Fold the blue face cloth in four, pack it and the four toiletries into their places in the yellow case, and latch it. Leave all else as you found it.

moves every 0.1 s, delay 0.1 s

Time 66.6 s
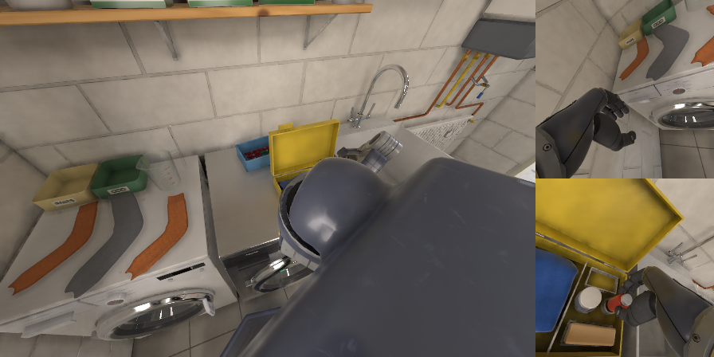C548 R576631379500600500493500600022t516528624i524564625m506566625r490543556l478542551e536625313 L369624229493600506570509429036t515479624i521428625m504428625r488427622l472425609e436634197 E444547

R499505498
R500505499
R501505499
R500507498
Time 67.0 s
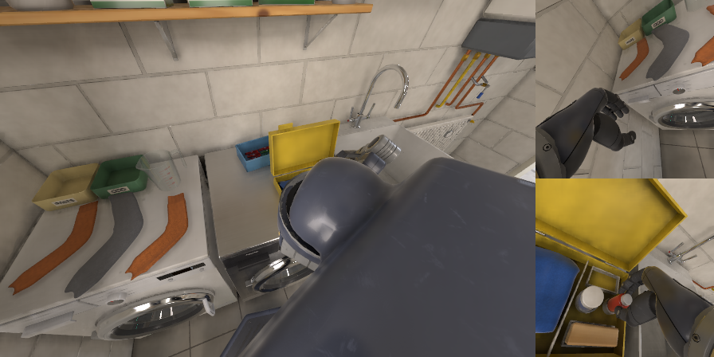C548 R575633379500600502493498600022t516528624i524564625m506566625r490543556l478542551e535627311 L369624229493600506570509429036t515479624i521428625m504428625r488427622l472425609e436634197 E444547

R500510498
R500512499
R500508499
hold
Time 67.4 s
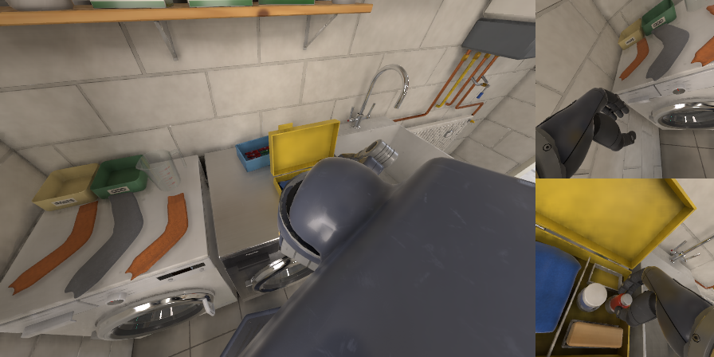C548 R575638379500600502493498600022t516528624i524564625m506566625r490543556l478542551e533628309 L369624229493600506570509429036t515479624i521428625m504428625r488427622l472425609e436634197 E444547

hold
hold
Rt500506499i499498500m500496499
Rt499500500i500499500m500499500
Rt500498500i500501500m500501500
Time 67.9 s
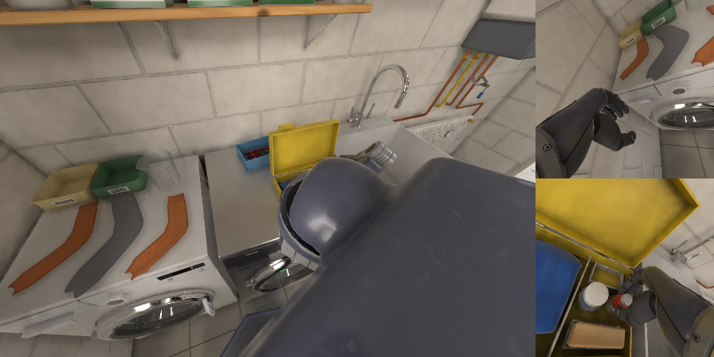C548 R575638379500600502493498600023t516528624i524565625m506566626r490543556l478542551e533628309 L369624229493600506570509429036t515479624i521428625m504428625r488427622l472425609e436634197 E444547

Rt500497500i500503500m500503500
Rt501497500i500505500m500504500
Rt500493500i500509500m500508500r500499502l500499501
Rt500492500i500509500m500508500r500497503l500500503
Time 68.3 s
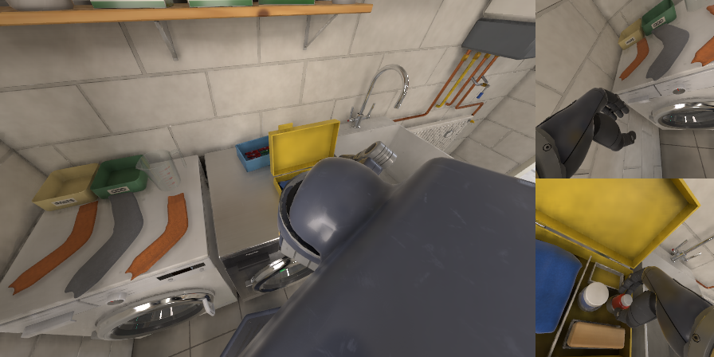C548 R575638379500600502493498600030t516524624i524569625m506570626r490543556l478542551e533628309 L369624229493600506570509429036t515479624i521428625m504428625r488427622l472425609e436634197 E444547

Ri500507500r500499505l500499503
Rr500499503l501498506
Rr500500502
Rr500501504l500500503
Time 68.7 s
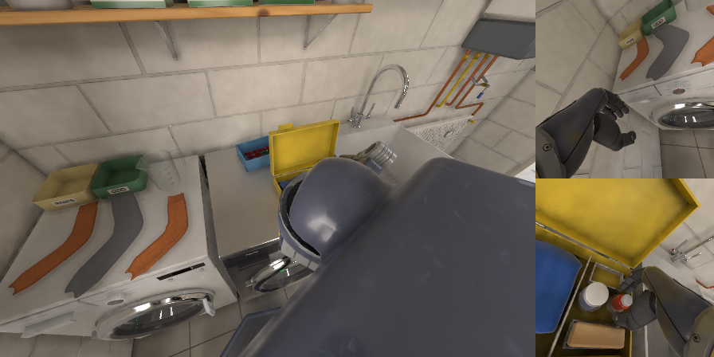C548 R575638379500600502493498600045t515517624i524577625m506577626r490541561l478540556e533628309 L369624229493600506570509429036t515479624i521428625m504428625r488427622l472425609e436634197 E444547

Rr500500504l500500502
R503496499
R507491499500499501500
R514490501500496503500r500499501
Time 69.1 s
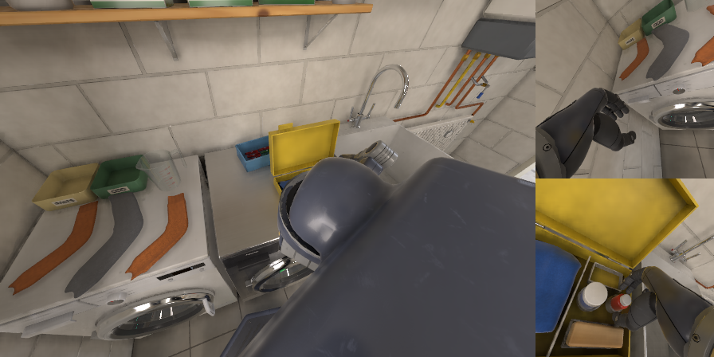C548 R576637379500600502493498600045t515517624i524577625m506577626r490541565l478539559e534628309 L369624229493600506570509429036t515479624i521428625m504428625r488427622l472425609e436634197 E444547

R521494505501493505500l501500501
R522499511501491506500r500500501
R517503517501490507500r500500501
R510505519501491506500
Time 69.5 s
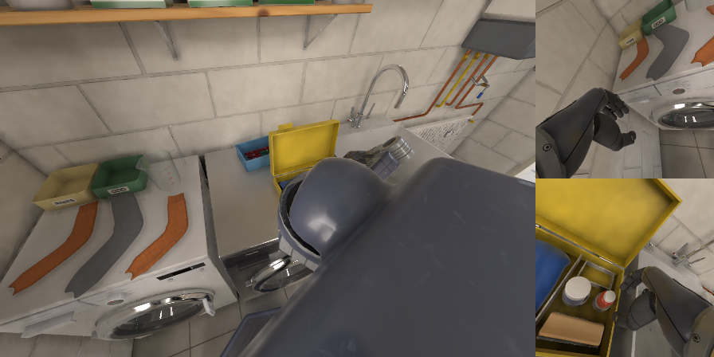C548 R584636383492600502482497598045t515517624i524577625m506577626r490540566l479539560e541622316 L369624229493600507570509429036t515479624i521428625m504428625r488427622l472425609e435634197 E444547

R506504516501493505500
R503502509500495503500
R502500504
R501500501
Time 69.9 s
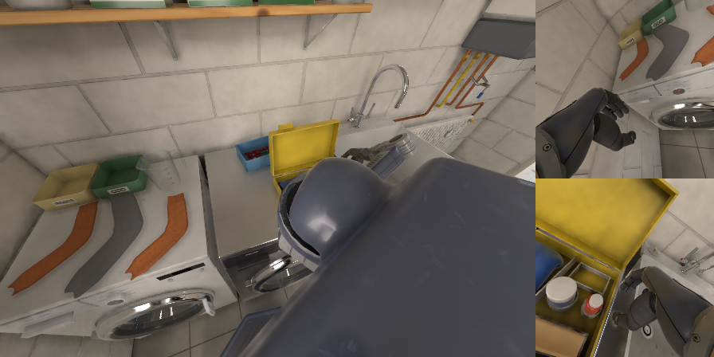C548 R586638389485599501473495596045t515517624i524577625m506577626r490540566l479539560e548615321 L368624229493600506570509429036t515479624i521428625m504428625r488427622l472425609e435634197 E444547

hold
hold
R499504499t500496500i500504500m500504500
R499509498t500488500i500512500m500512500
R500511498t500480500i500519500m500520500
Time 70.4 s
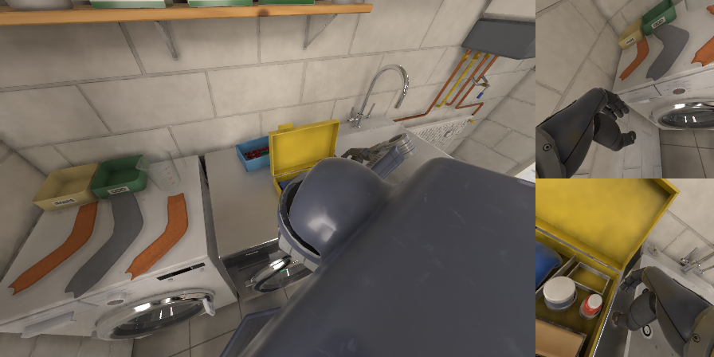C548 R586639390485599501473495596047t515516624i524578625m506578626r490540566l479539560e548615321 L368624229493600506570509429036t515479624i521428625m504428625r488427622l472425609e435634197 E444547

R500511499t500479500i500524499m500525500
R498510498501500501500t500482498m500518499
R496509497
R492505496
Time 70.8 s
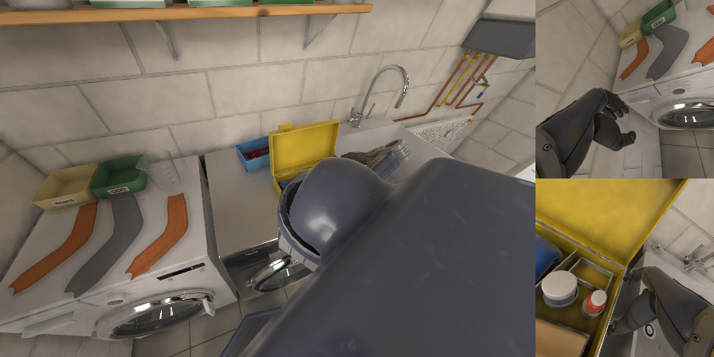C548 R585644389485599501473495596096t515492624i524604625m506604626r490540566l479539560e547616320 L368624229493600506570509429036t515479624i521428625m504428625r488427622l472425609e435634197 E444547

R487501495
R481499492500500501500
R474500489499499502500
R465500486499499503500t504498500i503500500
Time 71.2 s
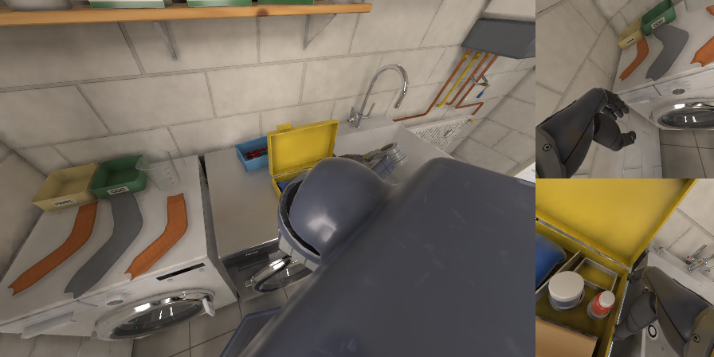C548 R581645388485599502474494596096t512489623i521606624m506606625r490540566l479539560e542620317 L368624228493600506570509429036t515479624i521428625m504428625r488427622l472425609e435634197 E444547

R459500484499499504500t505498500i504500500e480518482
R455500483498499504500t506499500
R454500483498499504500t507500500i504501500
R454501484499499504500t507500500i504502499
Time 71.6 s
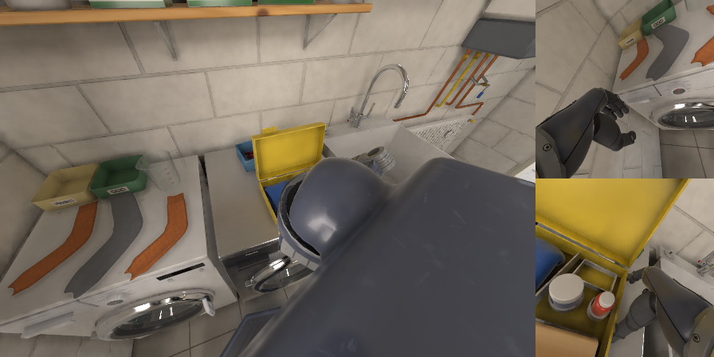C548 R565645382481598501474494596096t512487622i522604625m506606625r490540566l479539560e534627311 L368624228493600506570509429036t515479624i521428625m504428625r488427622l472425609e435634197 E444547

R455500484499499504500t508500500
R455500483498500504500t509500500i503502499
R454500482499500504500t509500501
R454499482499499504500t509500501
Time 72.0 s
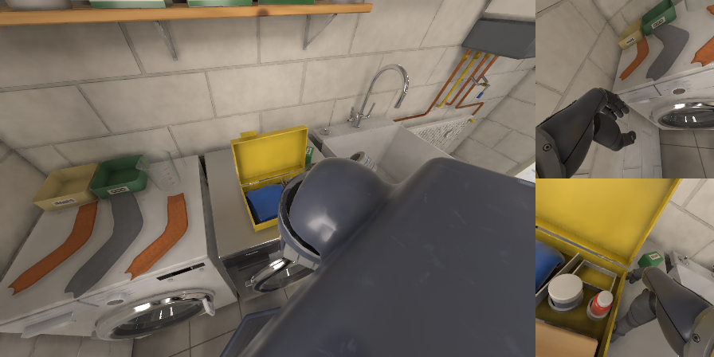C548 R547646376476597499474495596096t514487622i524606624m506606625r490540566l479539560e525633301 L368624228493600506570509429036t515479624i521428625m504428625r488427622l472425609e435634197 E444547

R455499482498499504500i502501500
R459499484499500504500t507500500
R465499487499500504500
R472499489t505500500i501499500
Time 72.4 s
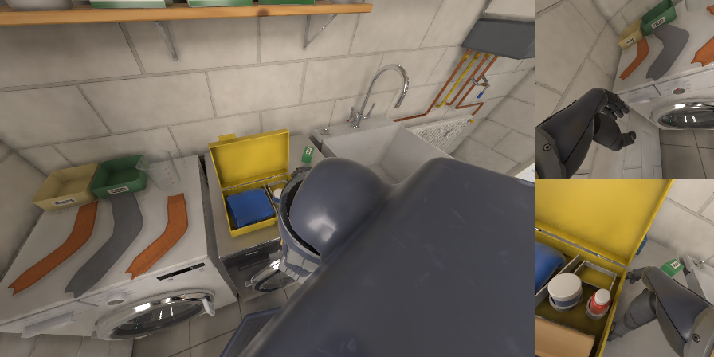C548 R529646370472596498474495596096t517488623i525607624m506606625r490540566l479539560e519636290 L368624229493600506570509429036t515479624i521428625m504428625r488427622l472425609e435634197 E444547

R481498492500499502500t506500500
R497493499t506500500
R512487505500498501500i501499500
R521483509501493499500
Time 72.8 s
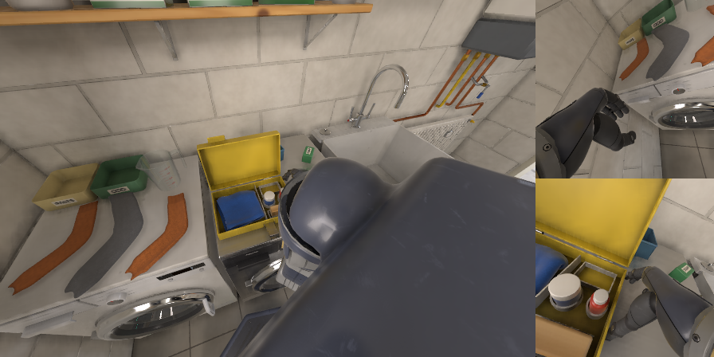C548 R522645368469595497473494596096t519488623i525606624m506606625r490540566l479539560e517637286 L369624229493600506570509429036t515479624i521428625m504428625r488427622l472425609e436634197 E444547

R523481512502488496500t496500500i499500500
R524480514502485495500t494500500
R523480513502485495500t494500500
R518483510502487496500t496500500
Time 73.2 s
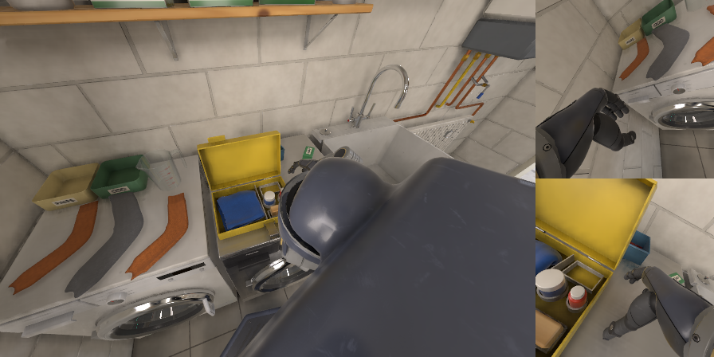C548 R531637373474596495458494591096t519488623i525606624m506606625r490540566l479539560e523633302 L369624229493600507570509429036t515479624i521428625m504428625r488427622l472425609e436634197 E444547

R513487506501490497500
R508492503501495498500
R504496500i499500500
R501498499500500500500
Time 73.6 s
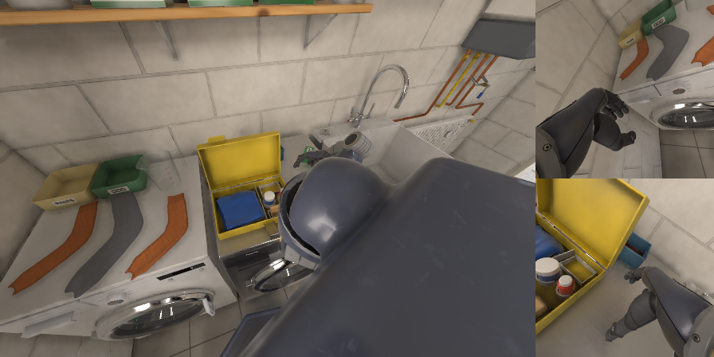C548 R538631376480598493445495583096t515488623i524606624m506606625r490540566l479539560e529628311 L369624229493600506570509429036t515479624i521428625m504428625r488427622l472425609e436634197 E444547

hold
hold
hold
R498500499
R496499499 B499499498
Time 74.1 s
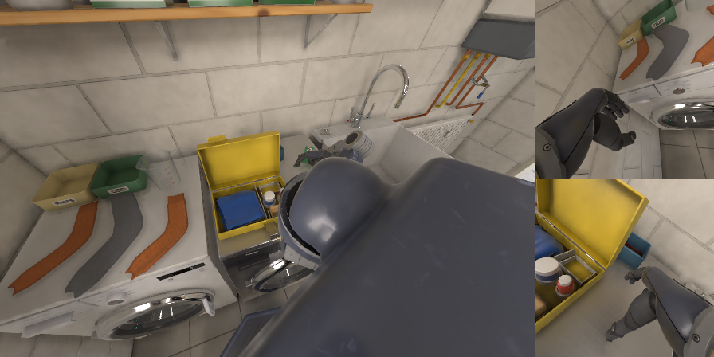C548 R538631376480598493445495583096t515488623i524606624m506606625r490540566l479539560e529628311 L369624229493600506570509429036t515479624i521428625m504428625r488427622l472425609e436634197 E444547

R493499498500499500500 B498497496
R491500498500498500500 B498496494
R488500499 B497495493
R485499499500499500500 B496494492
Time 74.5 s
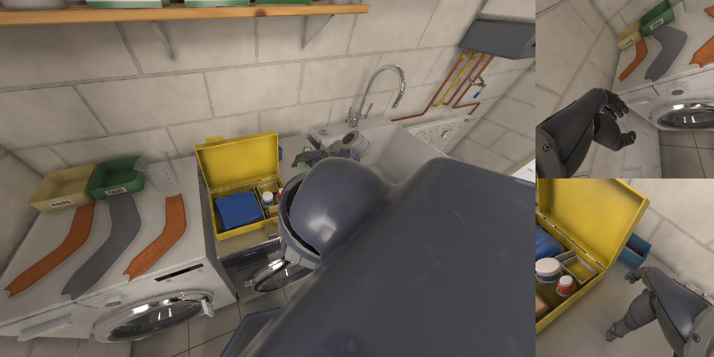C548 R535631376480598493444495583096t515488623i524606624m506606625r490540566l479539560e528629311 L369624229493600507570509429036t515479624i521428625m504428625r488427622l472425609e436634197 E444547

R482499497500498500500 B496493490
R480500496500497501500 B496492489
R478500497500497501500 B495491487
R476499497500497500500 B494491486
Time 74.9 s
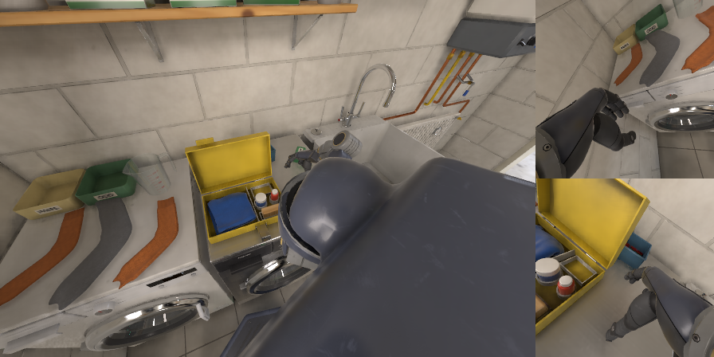C548 R527631375480598492442495581096t515488623i524606624m506606625r490540566l479539560e525630309 L369624229493600507570509429036t515479624i521428625m504428625r488427622l472425609e436634197 E444547

R474499496500497500500 B493490485
R472499495501497500500 B493489484
R470499494501497500500 B493488483
R468500494500496500500 B493488482
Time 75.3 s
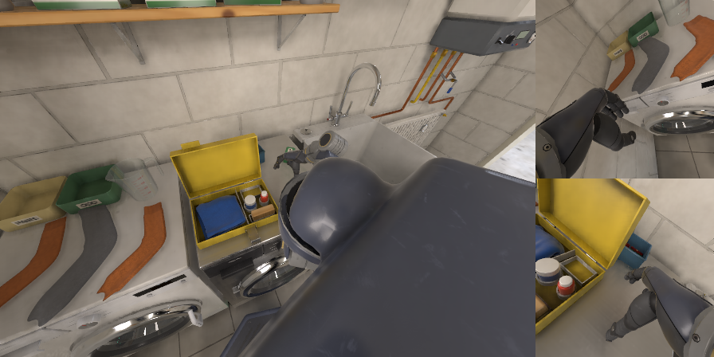C548 R515631374481598491438495578096t515488623i523606624m506606625r490540566l479539560e522631306 L369624229493600506570509429036t515479624i521428625m504428625r488427622l472425609e436634197 E444547

R467500494500496501500 B492487482
R466500492500496501500 B492487481
R466499491500496500500 B492486480
R465499491500496500500 B491486480
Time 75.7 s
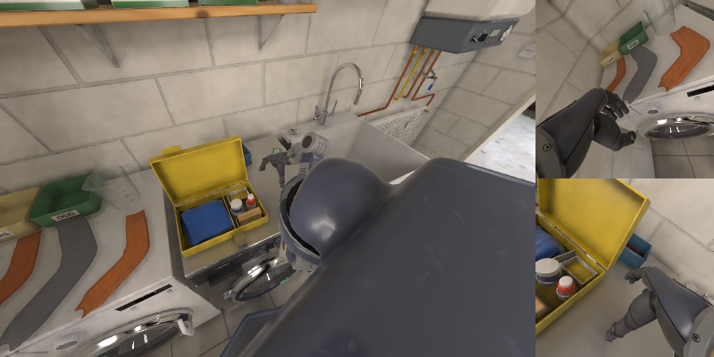C548 R501631371481598490433494574096t515488623i523606624m506606625r490540566l479539560e518633303 L369624229494600506570509429036t515479624i521428625m504428625r488427622l472425609e436634197 E444547

R464499491500496501500 B491486480
R464499490500496501500 B491486479
R464499489500496500500 B491486479
R464500488500496500500 B491486479
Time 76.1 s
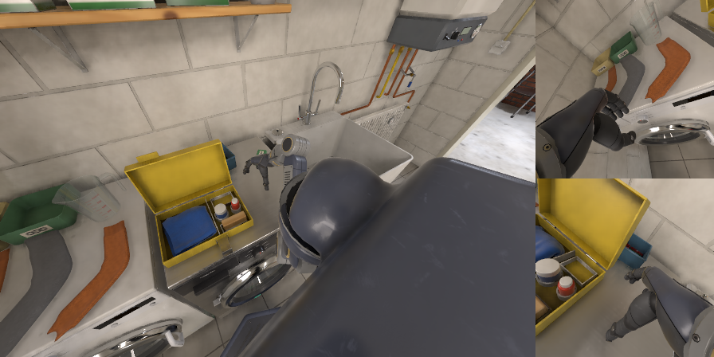C548 R485631368481598489429495570096t515488623i523606624m506606625r490540566l479539560e515634300 L369624229493600506570509429036t515479624i521428625m504428625r488427622l472425609e436634197 E444547

R465500487500496500500 B491485479
R466499488500496501500 B491486480
R467499488500496501500 B492486480
R467499487500496500500 B492487480
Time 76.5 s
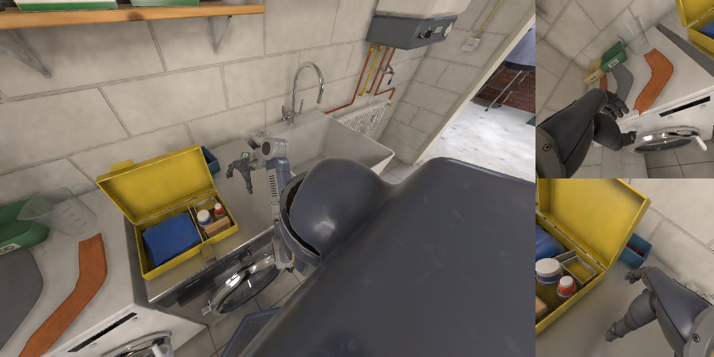C548 R469631363482598488425495566096t515488623i523606624m506606625r490540566l479539560e513634299 L369624228493600506570509429036t515479624i521428625m504428625r488427622l472425609e436634197 E444547

R468499487501496500500e498499501 B492487481
R470499487501496501500 B492488482
R473499487500497501500 B493488483
R474500488500497500500 B493489484
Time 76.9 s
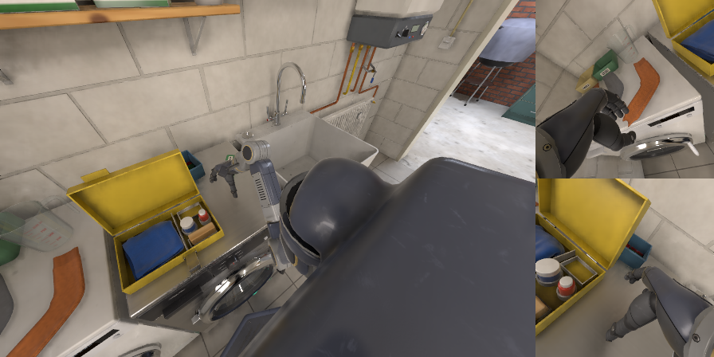C548 R455631358483598487421494561096t515488623i523606624m506606625r490540566l479539560e511634299 L369624228493600506570509429036t515479624i521428625m504428625r488427622l472425609e436634197 E444547

R476500489500497500500 B494489485
R477499488500497500500 B494490486
R480499489500497500500 B495491487
R482499490 B495492489
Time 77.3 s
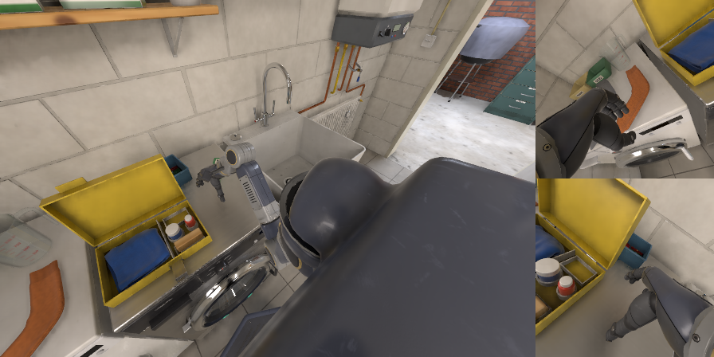C548 R444631353484598486418495557096t515488623i523606624m506606625r490540566l479539560e509633300 L369624228493600506570509429036t515479624i521428625m504428625r488427622l472425609e436634197 E444547

R484499491500498501500 B496493490
R487499492 B496494491
R490499494500498500500 B497495493
R492500495 B498496495
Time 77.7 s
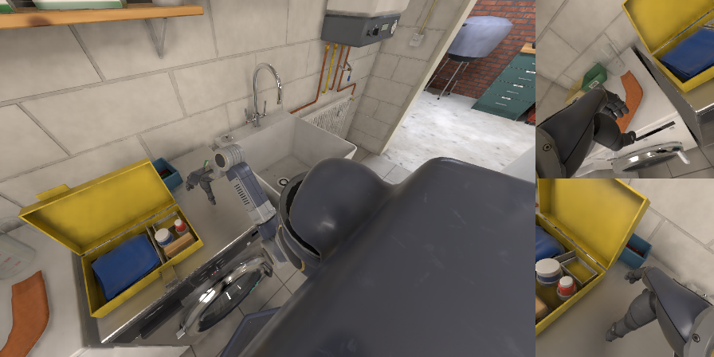C548 R436631349484598485416495555096t515488623i523606624m506606625r490540566l479539560e507632301 L369624228493600506570509429036t515479624i521428625m504428625r488427622l472425609e436634197 E444547

R494500496 B499498496
R496499497 B499499497
hold
hold
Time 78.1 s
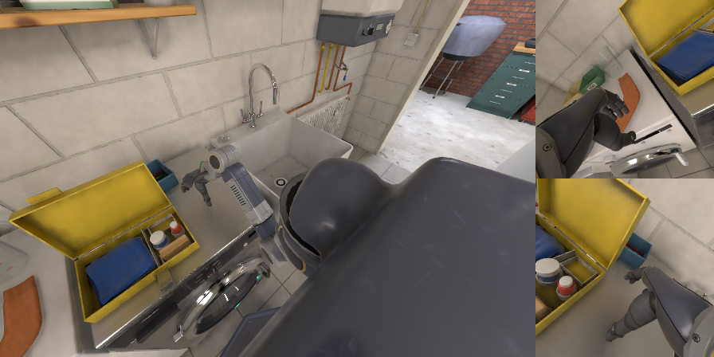C548 R433632348485598485416495554096t515488623i523606624m506606625r490540566l479539560e506632301 L369624228493600506570509429036t515479624i521428625m504428625r488427622l472425609e436634197 E444547

hold
hold
E502500
E518502
E547505
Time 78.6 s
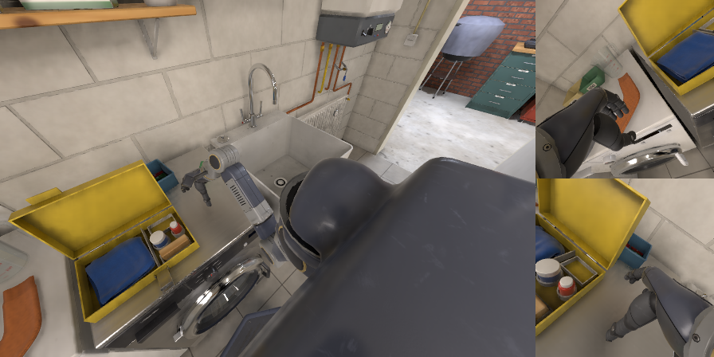C548 R434631348484598485416495554096t515488623i523606624m506606625r490540566l479539560e506632301 L369624229493600507570509429036t515479624i521428625m504428625r488427622l472425609e436634197 E445547

E581509
E606512
E614513
E603512
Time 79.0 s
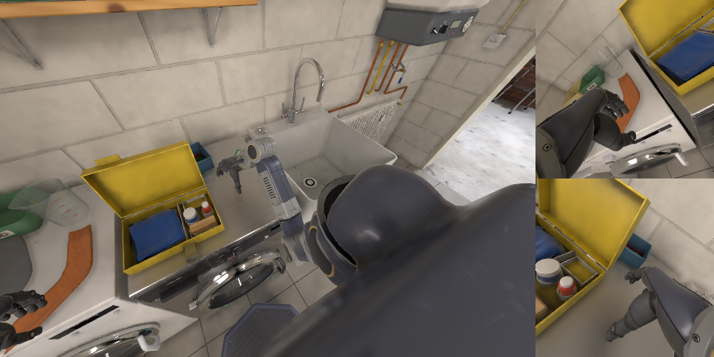C549 R470631361481598490434495575096t515488623i523606624m506606625r490540566l479539560e526632296 L374623265496600508547509412036t515479624i521428625m504428625r488427622l472425609e430633215 E461549

E574509
hold
hold
hold
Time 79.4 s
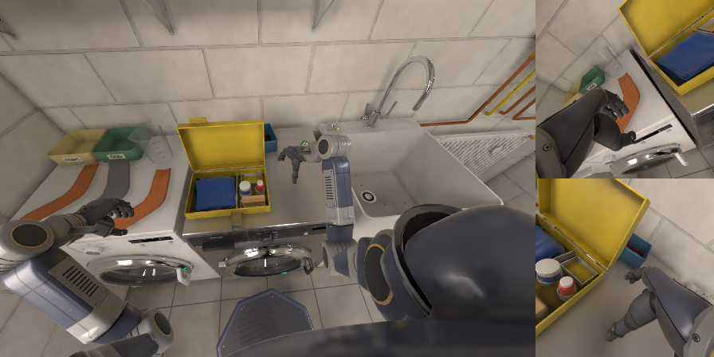C552 R521630362479598498467495594096t515488623i523606624m506606625r490540566l479539560e549631281 L396622308499600509512509401036t515479624i521428625m504428625r488427622l472425609e430632241 E482551

hold
hold
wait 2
R504499506500504499500
R508498514499509498500
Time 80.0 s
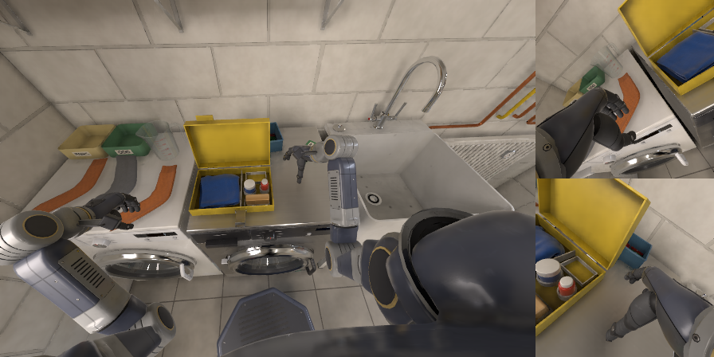C552 R522630362479598498468495595096t515488623i523606624m506606625r490540566l479539560e550630281 L397622309499600509511509401036t515479624i521428625m504428625r488427622l472425609e430632242 E483551

R512497521499513497500
R514497524499516497500
R515497526499517496500
R516497527499518496500
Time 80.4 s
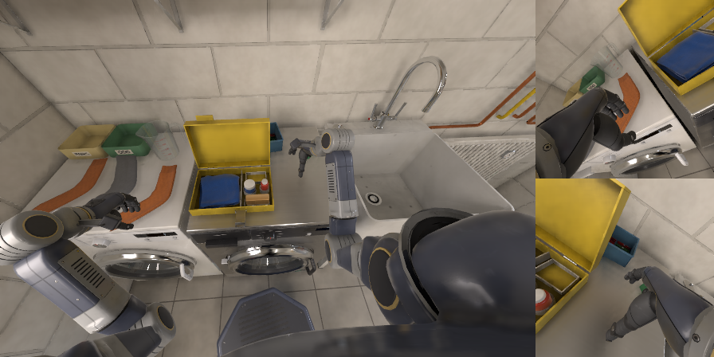C552 R527629371482598500485498599096t515488623i523606624m506606625r490540566l479539560e550628286 L397622309499600509511509401036t515479624i521428625m504428625r488427622l472425609e430632242 E483551

R515497527499518496500
R515498527499517496500
R515497527499517496500
R514497526499517496500
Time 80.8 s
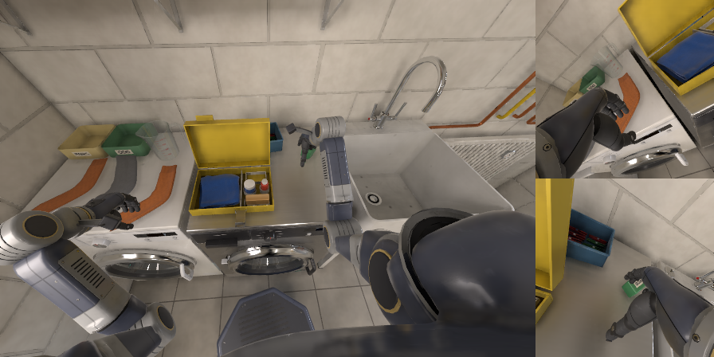C552 R534628383488599501512500599096t515488623i523606624m506606625r490540566l479539560e550624295 L397622309499600509511509401036t515479624i521428625m504428625r488427622l472425609e430632242 E483551

R514497525499518496500
R513498524499518496500
R512498522499517495500
R511499520499516495500
